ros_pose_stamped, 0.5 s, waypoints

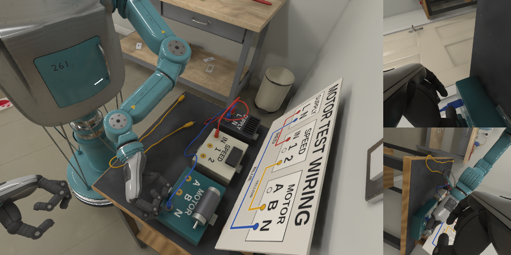R 521 -256 146, 81 30 -50, -35 94 0, 11, tips 17 28 106, 18 65 108, 6 44 74. L 624 -87 64, 81 35 -47, -42 90 -7, 12, tips 17 -28 106, 17 -66 108, 6 -44 75. Base. Camera 764 -210 579, -38 51 -77, 75 66 7
right_pose: {position: {x: 0.5206, y: -0.2562, z: 0.1464}, orientation: {x: -0.155, y: 0.852, z: 0.088, w: 0.492}}
right_gripper: {position: 0.0109}
right_thumb: {thumb_x: 0.0174, thumb_y: 0.0284, thumb_z: 0.1060}
right_index: {index_x: 0.0178, index_y: 0.0649, index_z: 0.1077}
right_middle: {middle_x: 0.0059, middle_y: 0.0437, middle_z: 0.0740}
left_pose: {position: {x: 0.6237, y: -0.0868, z: 0.0638}, orientation: {x: -0.203, y: 0.834, z: 0.084, w: 0.506}}
left_gripper: {position: 0.0120}
left_thumb: {thumb_x: 0.0171, thumb_y: -0.0279, thumb_z: 0.1065}
left_index: {index_x: 0.0173, index_y: -0.0661, index_z: 0.1082}
left_middle: {middle_x: 0.0061, middle_y: -0.0438, middle_z: 0.0746}
base: {forward: 0.0000, left: 0.0000, turn_left: 0.000}

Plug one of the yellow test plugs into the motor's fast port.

right_pose: {position: {x: 0.5181, y: -0.2498, z: 0.1455}, orientation: {x: -0.143, y: 0.858, z: 0.091, w: 0.485}}
right_gripper: {position: 0.0110}
right_thumb: {thumb_x: 0.0174, thumb_y: 0.0278, thumb_z: 0.1057}
right_index: {index_x: 0.0175, index_y: 0.0642, index_z: 0.1078}
right_middle: {middle_x: 0.0058, middle_y: 0.0436, middle_z: 0.0742}
left_pose: {position: {x: 0.5614, y: -0.0434, z: 0.1484}, orientation: {x: -0.067, y: 0.881, z: 0.027, w: 0.468}}
left_thumb: {thumb_x: 0.0168, thumb_y: -0.0271, thumb_z: 0.1062}
left_index: {index_x: 0.0172, index_y: -0.0658, index_z: 0.1081}
left_middle: {middle_x: 0.0061, middle_y: -0.0438, middle_z: 0.0741}
base: {forward: 0.0001, left: 0.0000, turn_left: 0.000}
